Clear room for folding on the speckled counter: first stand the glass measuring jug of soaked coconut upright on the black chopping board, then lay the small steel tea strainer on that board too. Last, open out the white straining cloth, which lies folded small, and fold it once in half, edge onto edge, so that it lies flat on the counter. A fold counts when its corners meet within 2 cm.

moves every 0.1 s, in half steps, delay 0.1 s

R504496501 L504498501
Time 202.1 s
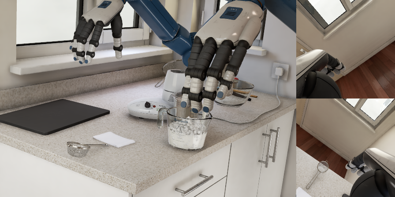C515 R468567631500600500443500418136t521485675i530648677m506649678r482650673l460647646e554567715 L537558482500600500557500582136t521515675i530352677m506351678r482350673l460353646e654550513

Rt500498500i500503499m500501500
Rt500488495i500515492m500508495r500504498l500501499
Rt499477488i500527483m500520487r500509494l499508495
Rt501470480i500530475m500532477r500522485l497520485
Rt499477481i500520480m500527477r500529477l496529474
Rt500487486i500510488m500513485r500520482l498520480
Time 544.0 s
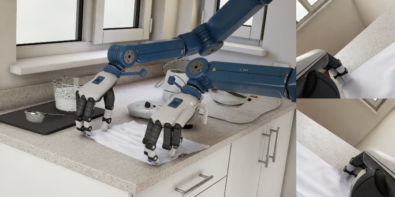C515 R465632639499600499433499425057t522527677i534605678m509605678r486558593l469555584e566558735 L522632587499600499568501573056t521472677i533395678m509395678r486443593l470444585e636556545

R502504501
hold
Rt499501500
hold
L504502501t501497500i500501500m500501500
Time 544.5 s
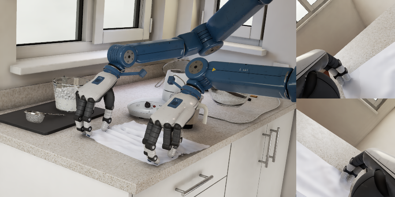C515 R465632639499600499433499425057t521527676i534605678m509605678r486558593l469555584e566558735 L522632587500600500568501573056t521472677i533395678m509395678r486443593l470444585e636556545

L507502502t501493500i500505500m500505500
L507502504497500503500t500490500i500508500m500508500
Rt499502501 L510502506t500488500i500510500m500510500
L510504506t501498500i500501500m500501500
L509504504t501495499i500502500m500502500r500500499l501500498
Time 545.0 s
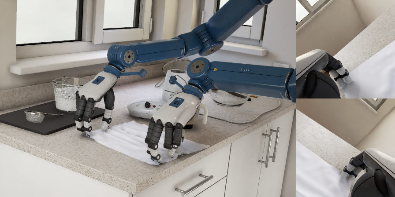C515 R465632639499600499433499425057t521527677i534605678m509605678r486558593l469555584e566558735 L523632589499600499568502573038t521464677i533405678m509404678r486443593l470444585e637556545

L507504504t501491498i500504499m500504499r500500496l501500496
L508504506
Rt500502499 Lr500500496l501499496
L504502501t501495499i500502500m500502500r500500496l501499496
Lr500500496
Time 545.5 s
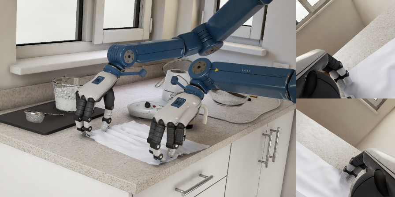C515 R465632639500600499433499425057t521527677i534605678m509605678r486558593l469555584e566558735 L524632590499600499568502573027t521456675i533408677m509408677r486443588l470444580e637557546

Li500502500m500502500r499499496l500499497
Lt500497500i500502500r499499496l500499497
Lm500502500r500499496l500499497
Rt499503500 Lt500497500i500502500r500499497l500499497
Lt500497500m500502500
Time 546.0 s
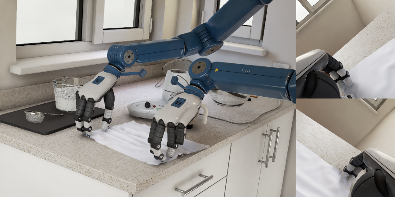C515 R465632639499600499433499425057t521527676i534605678m509605678r486558593l469555584e566558735 L524632590498600499568502573021t522453675i533411677m509411677r486442582l470442574e637557546

R502504501502500500500 L501500498t501500500i500499500m500499500r500499500l501500500
R502502501503500497500 L499498494t500509501i500491501m500491501r500501506l500501502
L496496491t500517501i500485501m500485501r500501511l500501506
Rt501500500m499500500 L496496491t499518501i500486500m500486500l500502505
Rt501498500i500501501 L496498493501500498500t499515501i500492500m500492500r499500506l500501503
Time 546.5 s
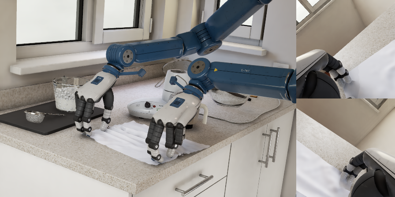C515 R465632639501600501434501425053t521530676i534604677m509604678r486558593l469555584e565557734 L523632588499600498568502573043t522464676i533400678m509400678r486443590l469443578e637557545

L496498493505500497500t499510500l501502504
Ri499501501m500501500 L497500497505500497500t500507500r500500502l501502504e488488503
R502502501 L501502498t500501500e485482498
Lt500497500l500500502e488486501
Lt500496500l500499502
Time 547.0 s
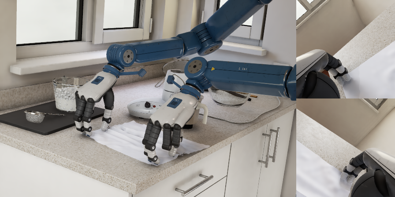C515 R465632639500600500434500425056t521528676i533605678m509605678r486558593l469555584e565557735 L522632588501600501568499573060t521476676i533396678m509395678r486443594l470446583e635554545

Ri500501500
hold
hold
Ri500502500 L504502501t500496500i500503500m500504500
L507502502t500493500i500507500m500507500e503512514
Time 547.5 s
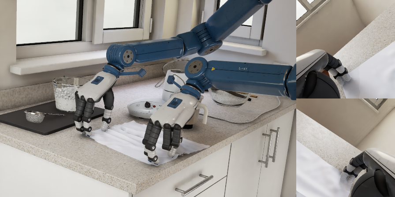C515 R465632639500600500434500425056t521528676i533604678m509606678r486558593l469555584e565557734 L522632588501600501568499573056t521473676i533396678m509395678r486443594l469445585e635554544

L510502506t500490500i500510500m500510500e506516515
Ri501502500 L510502508t500490500i500511500m500510500
L510502508t500496500i500504500m500505500
L510502508t500497500i500504500m500503500
L510502508t500501500i500499500m501500500
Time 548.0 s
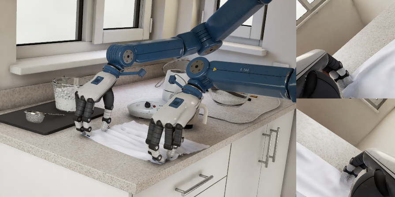C515 R465632639501600500433500425056t522528676i534605678m509605678r486558593l469555584e565557734 L523632589500600501568499573033t521461677i534407678m509407678r486443594l469445585e637556545

Lt500497499i500502499m500502499r500500498l501500499
Ri500502501 L505502503t500499500i500501500m500501500r500500499l501500500
Rt499500500 Li500499500
L504500501t500496499i500500501m500501499r500500499l500500499
Lt501492499i500503500m500504499r500500496l501500496
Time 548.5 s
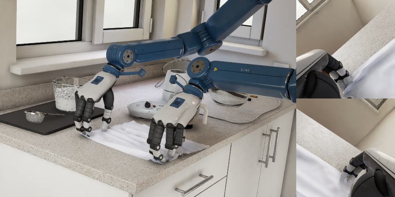C515 R465632639500600500433500425056t521528676i534605678m509605678r486558593l469555584e565557734 L524632590501600501568499573030t521459676i533408677m509409678r486443593l470445584e637556545

Lt501493498r500500496
Lt500495499r500500496l501499496
Lt499505501i500498500m500497501r500500503l500500503
Li500497501r500500503l499500504
Lr500500503l500500503
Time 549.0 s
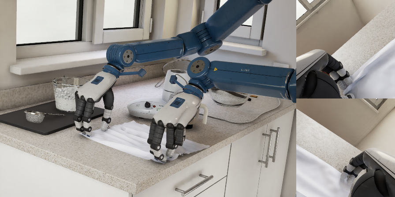C515 R465632639500600500433500425056t521528676i534605678m509605678r486558593l469555584e565557734 L524632590501600501568499573023t522455675i533410677m509411677r486443591l470444582e637556545

Lt500502501r500500502l500500502
hold
Li501497501
R505502503t500502500i500498500m500499500 Lt500498500i501500501m500501500
R507502504t500505500i500494500m500495500 L505502503t500494500i500504500m500504500
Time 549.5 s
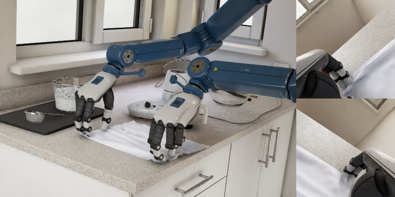C515 R465632639500600500433500425056t521528676i534605678m509605678r486558593l469555584e565557734 L524632590501600501568499573027t521458677i533410678m509409678r486443594l470445585e637556545

R508502506t500508500i500491500m500492500 L507502504i500504500
R511502510t500510500i500489500m500490500 L508502506t500495500i500505500m500504500
R511502512t500509500i500494500m500495500 L510502506t500495500i500504500m500504500
R511502510t500503500i500495500m500496500 L510502508i500505500m500504500
R508502508t500503500m500496500 L508502508t500496500i500505500m500504500
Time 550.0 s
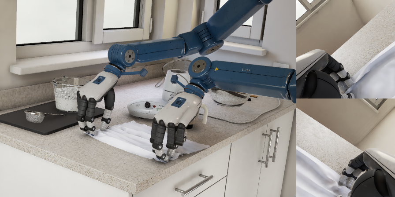C515 R466632640500600500433500425033t521540676i534594678m509595678r486558593l469555584e566557736 L525632591501600501568499573012t522450677i534417678m509416678r486443594l470445585e637557545

R508502508t500501500m500498500 L508502506t500496500i500504500m500504500
R508502506t501506499i499496499m500497499r500500497l501501497 L508502506t500496500i500504500m500504500
Rt501508498i499494499m500496499r500500496l501501496 L508500506t500496500i500504500m500505500
Rr500500496 Lt500496500i500504500m500505500
Rr500500496l501501496 L505500503t500496500i500505500m500505500
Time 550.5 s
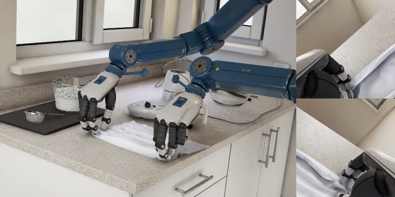C515 R467632641500600500433500425022t522546675i533588677m509590677r486558591l470556582e567557736 L526632592501600501568499573000t521444677i534424678m509422678r486443594l470445585e638557546

Rt499500500r500500496 Lt500496500i500505500m500505500
Rt499498501r500501496l501501497 Lt500495500i500505500m500505500
Rt499497501i501501500m500501500r500501497l500501497 Lt500497499i499502499m500501499
Ri501501501m500501501l500501499 Lt501491497i499505498m499504498r500500499l501500498
Rt500498501r500500501l500500502 Lt501486496i498506498m499507497r500500496l501500496
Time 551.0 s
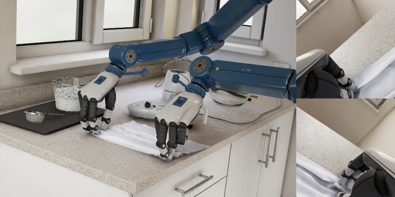C515 R467632641501600500433501425019t522547675i533586677m509589677r486558584l470558576e567557736 L526632592501600501568499573000t521444678i534429678m509426678r486443594l470445585e638557546

Rt500498501r500500503l501499503
Rr500500503l501499503 Lr500500496l501499496
Rm500499500r500500503l501499503 Lr500500496l501499496
Li499506498r499500496
Rr500499502l500500502 Lr499499496l500499497
